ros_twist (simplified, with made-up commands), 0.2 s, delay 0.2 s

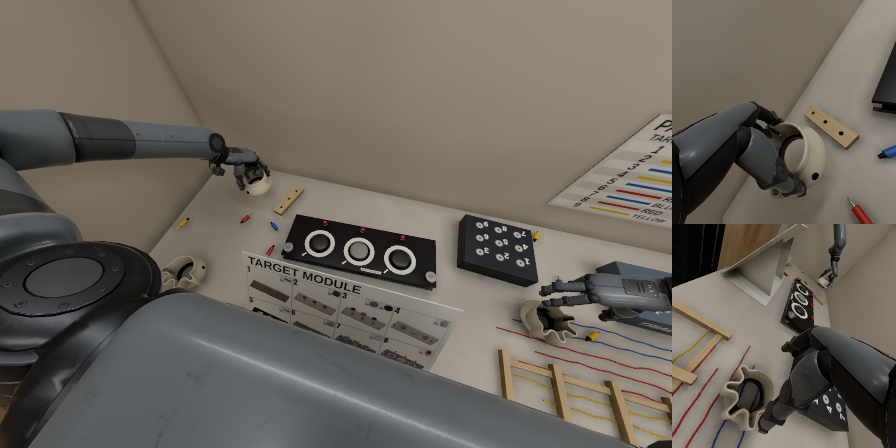R 391 -469 133, 0 0 -100, 8 100 0, 96, tips 17 -13 122, 29 102 125, 6 107 125, -13 40 67. L 549 444 115, 1 1 -100, -89 45 0, 54, tips 16 2 124, 28 -94 126, 6 -45 64, -13 -42 57. Base. Head 17 57. Camera 117 21 669, 52 16 -84, 29 -96 0

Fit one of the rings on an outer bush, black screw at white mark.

right_twist: {linear: {x: 0.000, y: 0.000, z: 0.000}, angular: {x: 0.00, y: 0.00, z: 0.00}}
right_gripper: {position: 0.096}
right_thumb: {thumb_x: 0.000, thumb_y: 0.000, thumb_z: 0.000}
right_index: {index_x: 0.000, index_y: 0.000, index_z: 0.000}
right_middle: {middle_x: 0.000, middle_y: 0.000, middle_z: 0.000}
right_ring: {ring_x: 0.000, ring_y: 0.000, ring_z: 0.000}
left_twist: {linear: {x: -0.054, y: -0.141, z: 0.006}, angular: {x: 0.01, y: 0.02, z: -0.27}}
left_gripper: {position: 0.039}
left_thumb: {thumb_x: 0.000, thumb_y: 0.000, thumb_z: 0.000}
left_index: {index_x: 0.000, index_y: 0.000, index_z: 0.000}
left_middle: {middle_x: 0.000, middle_y: 0.000, middle_z: 0.000}
left_ring: {ring_x: 0.000, ring_y: 0.000, ring_z: 0.000}
cmd_vel: {linear: {x: 0.000, y: 0.000}, angular: {z: 0.00}}
head: {pan: 0.00, tilt: 0.00}
